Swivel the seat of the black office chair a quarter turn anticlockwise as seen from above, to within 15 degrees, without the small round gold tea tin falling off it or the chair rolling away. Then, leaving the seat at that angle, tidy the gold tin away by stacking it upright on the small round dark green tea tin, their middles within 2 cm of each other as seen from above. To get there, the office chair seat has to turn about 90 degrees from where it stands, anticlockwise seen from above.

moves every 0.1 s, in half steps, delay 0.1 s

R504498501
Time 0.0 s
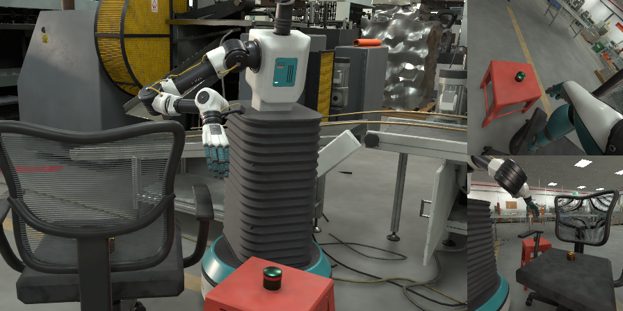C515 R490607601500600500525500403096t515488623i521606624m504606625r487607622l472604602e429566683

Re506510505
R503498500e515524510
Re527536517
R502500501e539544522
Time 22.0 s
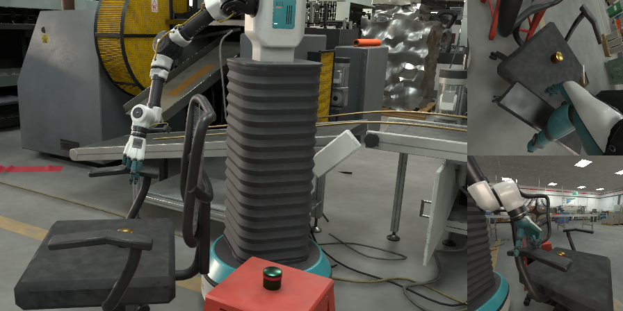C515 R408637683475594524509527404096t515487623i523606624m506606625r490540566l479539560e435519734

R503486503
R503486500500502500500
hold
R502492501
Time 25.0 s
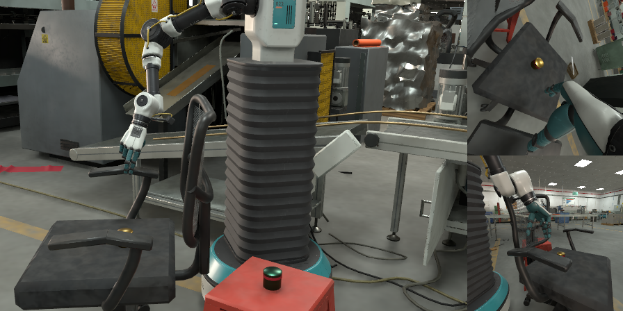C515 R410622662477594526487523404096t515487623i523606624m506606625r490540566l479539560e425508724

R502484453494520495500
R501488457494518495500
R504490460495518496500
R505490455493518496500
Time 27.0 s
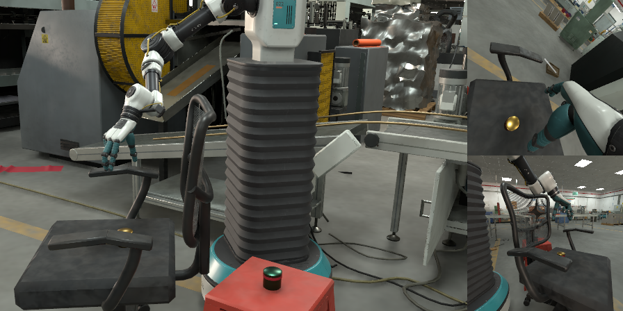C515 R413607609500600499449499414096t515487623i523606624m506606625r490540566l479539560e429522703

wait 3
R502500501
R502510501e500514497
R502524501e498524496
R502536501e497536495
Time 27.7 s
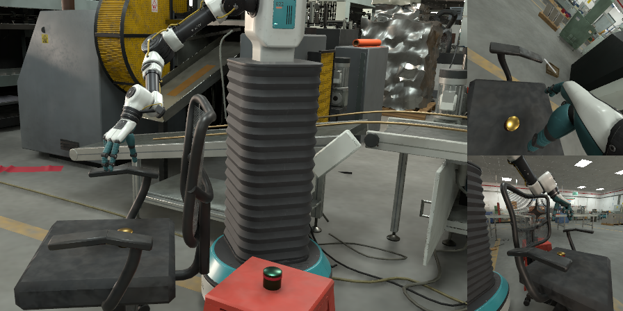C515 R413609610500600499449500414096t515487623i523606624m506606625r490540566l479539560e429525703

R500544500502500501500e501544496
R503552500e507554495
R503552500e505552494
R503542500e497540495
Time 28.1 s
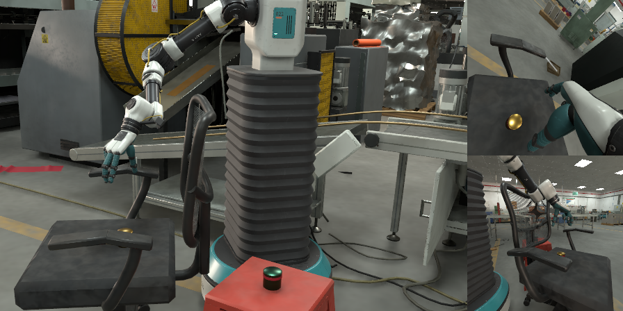C515 R413621610500600500449500414096t515487623i523606624m506606625r490540566l479539560e430535702

R500540500e497538495
R502538501e497534495
R502538501e497534495
R502540501e498536493
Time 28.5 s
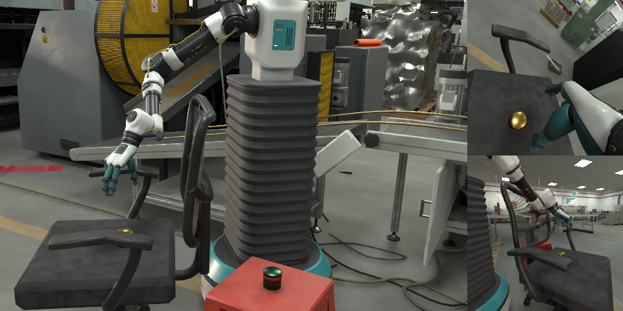C515 R412629610500600500449500414096t515487623i523606624m506606625r490540566l479539560e429542702

R502540501e498538493
R502536501e496532492
R501536498e495530491
R500538500e495532491
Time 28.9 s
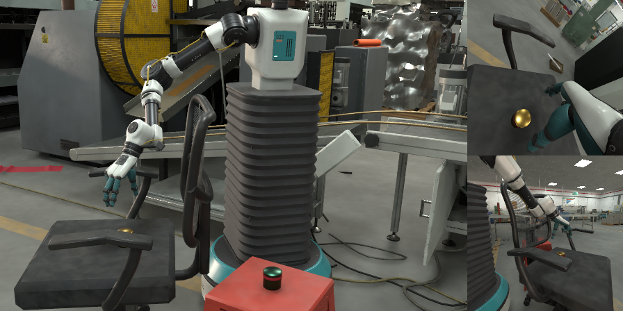C515 R412638610500600500449500414096t515487623i523606624m506606625r490540566l479539560e428549700

R502540501e495534491
R502538501e495532491
R503536500e495528488
R503534500e491524485
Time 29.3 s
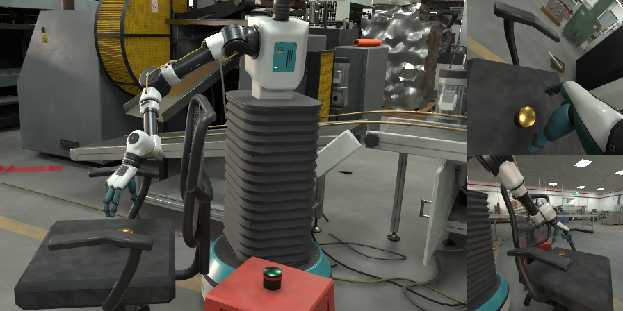C515 R412647610500600500449500414096t515487623i523606624m506606625r490540566l479539560e427555698

R503528500e485510480
R501516498e484498479
Re490496487
R502496501498500499500
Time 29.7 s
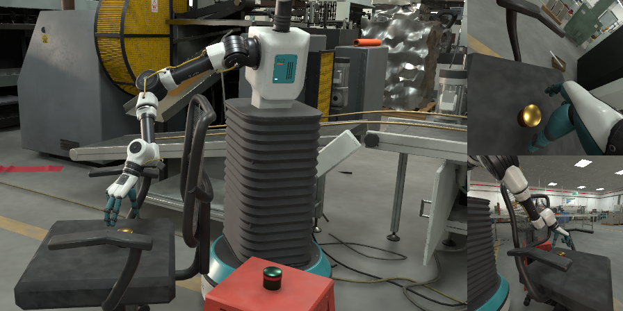C515 R413653609500600500449500414096t515487623i523606624m506606625r490540566l479539560e423555694

hold
hold
hold
R502500501t500504501i500496501m500496500
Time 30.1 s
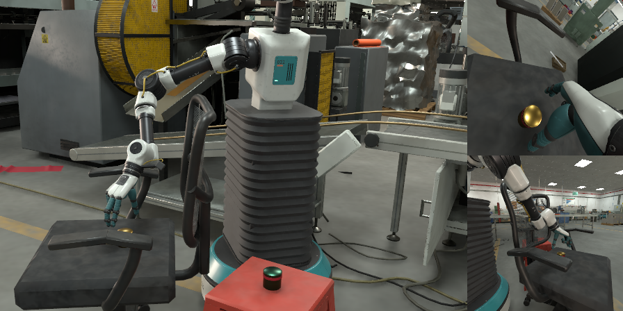C515 R413653609500600499449500414096t515487623i523606624m506606625r490540566l479539560e424555694

R502502501t500510502i500493501m500490500
R500508503i500493501
R500516503i500495500m500495500
R500522503t500503500i500498500r500500499
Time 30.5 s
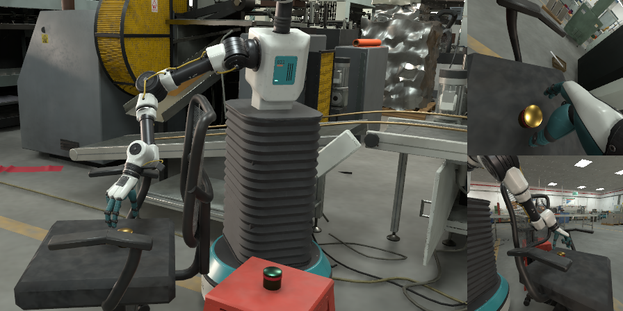C515 R413655609500600500449500414086t515496625i523598626m506597625r490540566l479539560e426559696

R500526503t500512501i500494501m500495500r500500497l500500498
R503528503t500502500i500498500m500498500r500500499l501500500
R503530503t500510501i500494501m500493500r500500498l500500498
R502530501t500494499i501502499m500502500r500500502l500500501
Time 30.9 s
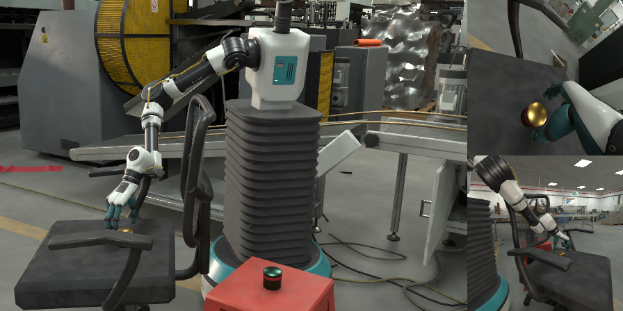C515 R413661609501600500449500414076t515503625i523593626m506594625r490540565l479539559e432569698

R500530500502498501500
R500526500
R502518501i500502500
R502512501
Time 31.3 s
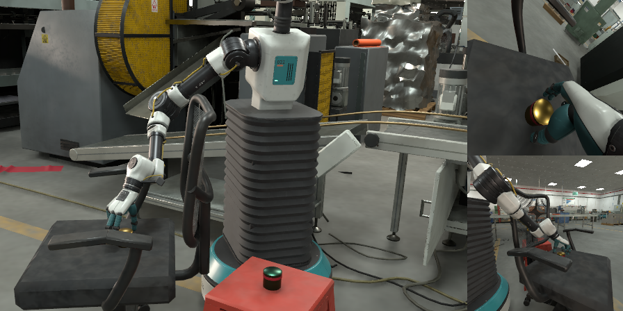C515 R413667609500600501450501414082t515499625i524595625m506596625r490540566l478539559e437576698

R502506501
hold
hold
hold
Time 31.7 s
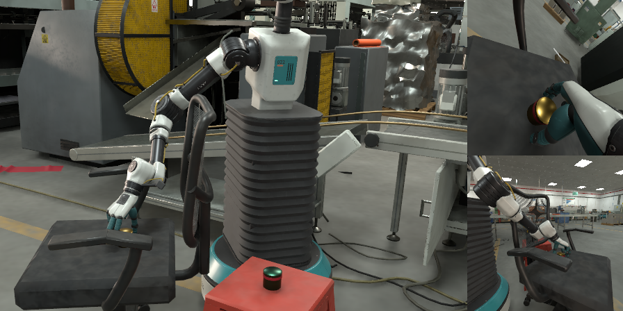C515 R413669609500600500450500414083t515498624i524596625m506596625r490540566l478539559e438578698

Rt500505500i500495500m500495500
hold
Rm500495500
Rt500504500i500495500m500495500
Rt500504500m500495500
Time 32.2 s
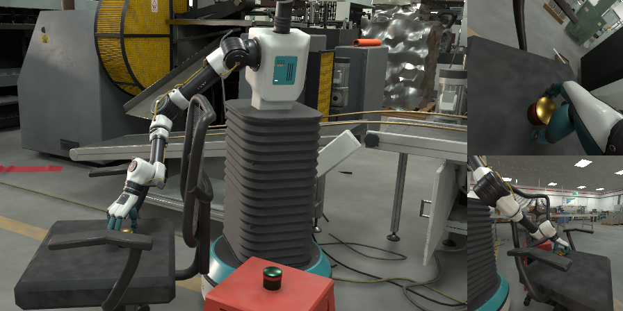C515 R413669609500600500450500414072t515503625i524590625m506590625r490540566l478539559e438578698

Rt500504500i500495500m500495500
Rt500504500i500495500m500495500
Rt500504500i500495500m500495500
Rt500504500i500495500m500495500
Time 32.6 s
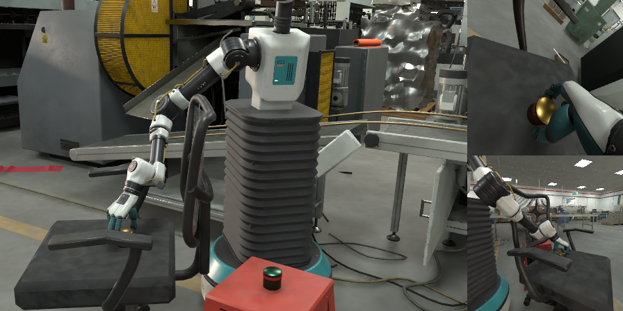C515 R413669609500600500450500414060t515508625i524584625m506583625r490540566l478539559e438578698

Rt500504500i500495500m500495500
Rt500504500i500495500m500495500
Rt500504500i500495500m500495500
Rt500504500i500495500m500495500
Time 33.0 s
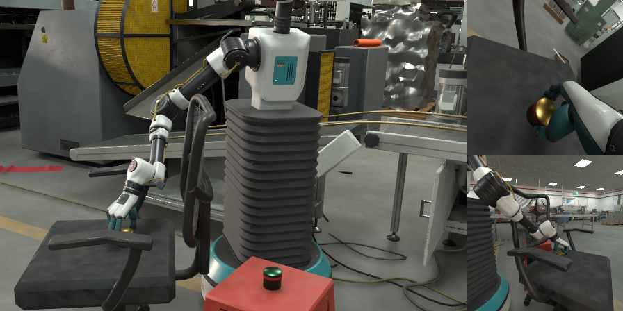C515 R413669609500600500450500414050t515513625i524578626m506577626r490540566l478539559e438578698

Rt500499500i500498500m500495500
Rt500504499m500498499r500500499
Rt501512498i499496499m500496498r500500497l501500498
Rt501520498i499492499m500494498
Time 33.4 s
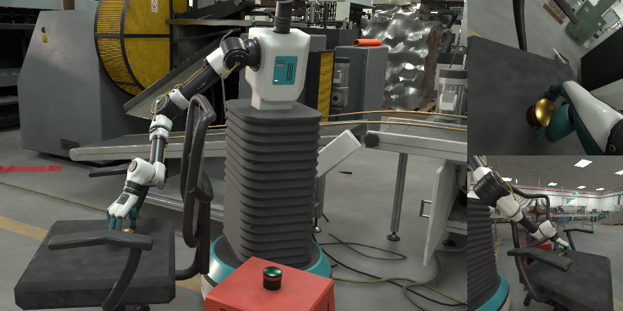C515 R413669609500600500450500414048t515513624i524577626m506576625r490540565l479539559e438578698

Rt501518498m500493498r500500497l501500497
Rt501518498i499489499m500491498r500500497
Ri499489498m500490498r500500497l501500497
Rr500500497
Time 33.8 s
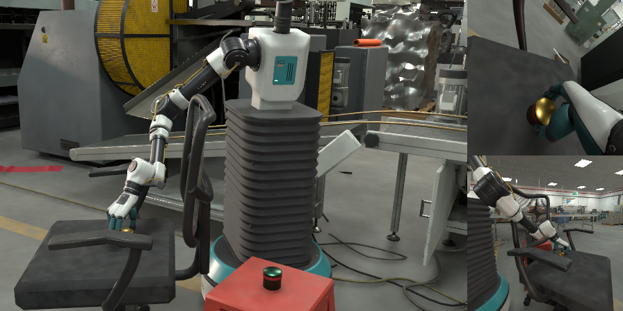C515 R413669609500600500450500414046t515515624i524576626m506575625r490540562l479539556e438578698

Rt501518497m500491498r500500497l500500498
Rl500500498
Rr500501497l500501498
R503490500
R503478497498500499500e503490500
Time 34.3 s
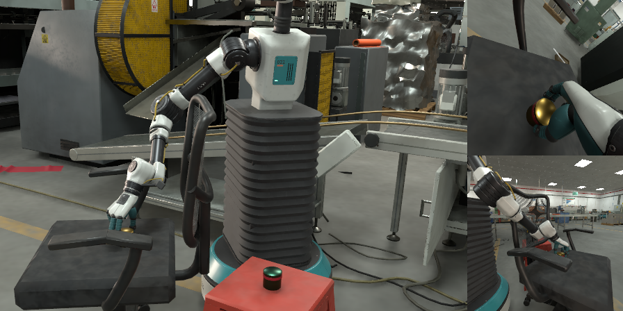C515 R413669609500600500450500414046t515514624i524576625m506575625r491540558l479540553e438578698

R501466498r499501499l500501499e507480501
R502456501e512472502
R502450501499500502500e509466502
R503440500i499491499r500501499l500501499e500456503
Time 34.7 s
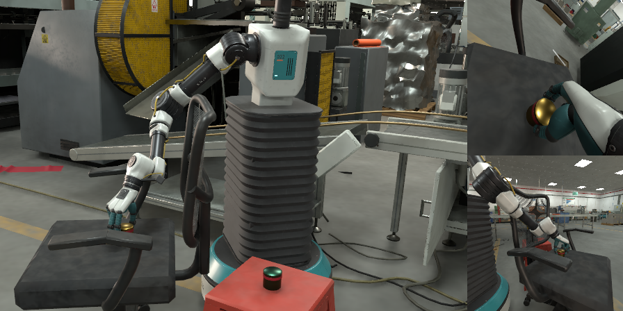C515 R413662609501600499450500414046t515514624i524576625m506575625r490541557l479541552e438571698

R502444501e499458504
R502450501e503462503
R500456503e507466501
R502456501e507466501
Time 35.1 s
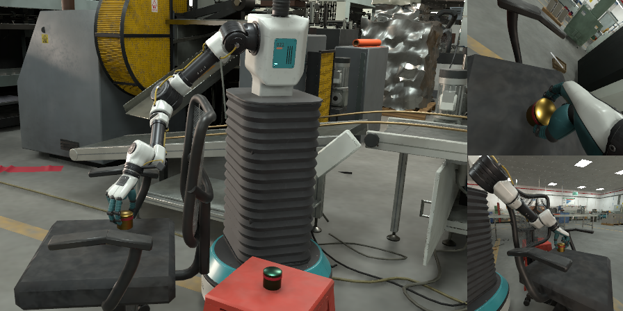C515 R413651608500600499450499414046t515514624i524576626m506575625r490542556l478542551e438562699

R502456501e508466499
R502456501e508466499
R502454501e506464499
R502456501e506466499
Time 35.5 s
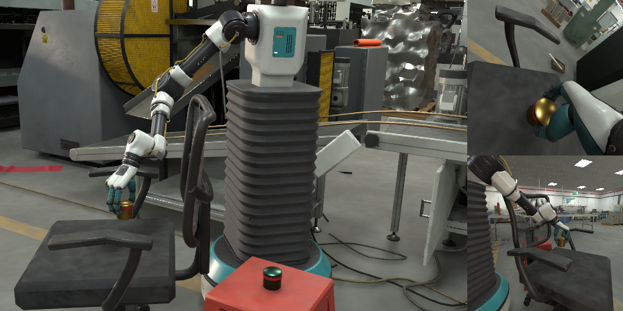C515 R413642608500600499450499414046t515514624i524576626m506575625r490542556l478542551e439554700

R502456501e506464499
R502454501e505464497
R502454501e504462498
R502458501e507464498
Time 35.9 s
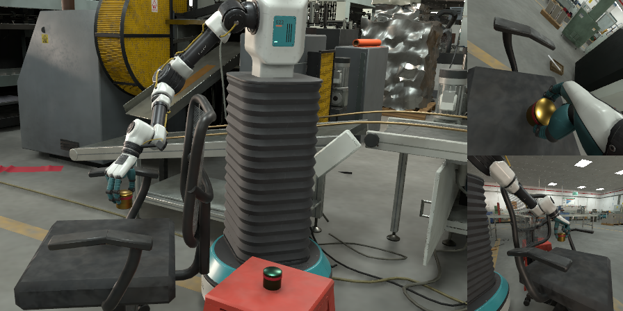C515 R413633609500600499450499414046t515514624i524576626m506575625r490542556l478542551e440546700

R502460504e507464498
R503456503e505462497
R502454501502500501500e504460498
R502456501e504462495
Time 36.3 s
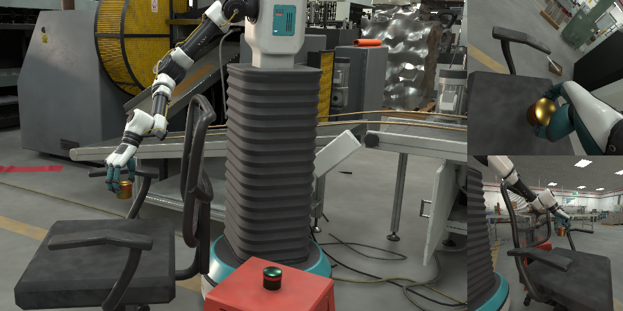C515 R413625609500600499450499414046t515514624i524576626m506575625r490542556l478542551e441538701

R502462501e508466494
R502472501e515472491
R502482501e512482492
hold
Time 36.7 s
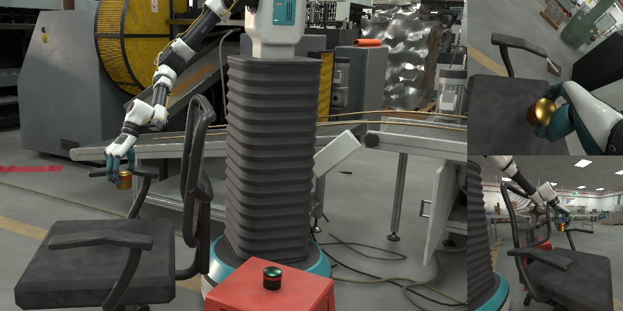C515 R413618609500600500450500414046t515514624i524576626m506575625r490542556l478542551e443532700

hold
hold
hold
hold
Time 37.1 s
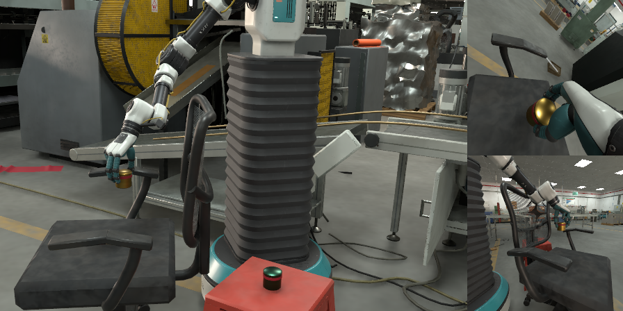C515 R413618609500600500450500414046t515514624i524576626m506575625r490542556l478542551e443532700

R503492500
R504486495
R505478491
R505470484501498498500
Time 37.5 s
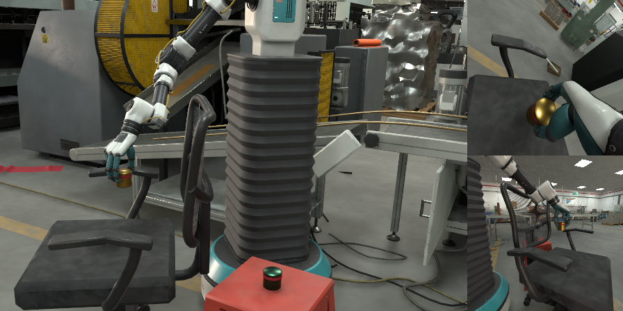C515 R413617609500600500450499414046t515514624i524576626m506575625r490542556l478542551e442531700

R506462479
R507452475500496500500
R511442470
R512434466500496500500
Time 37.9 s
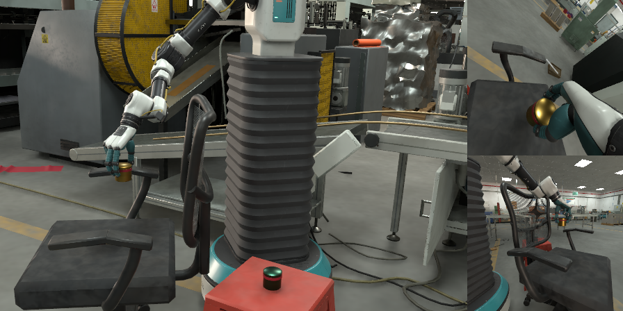C515 R414609604500600500451500413046t515514624i524576626m506575625r490542556l478542551e438527698

R515426463502494501500
R520420460502494501500
R523418457500494500500
R521418455
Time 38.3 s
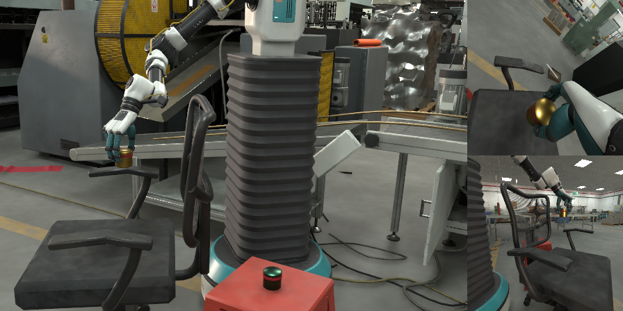C515 R417594596500600500455500411046t515514624i524576626m506575625r490542556l478542551e432519694

R521418455500494500500
R525418456500494500500
R530418457500494500500
R534418458501494498500
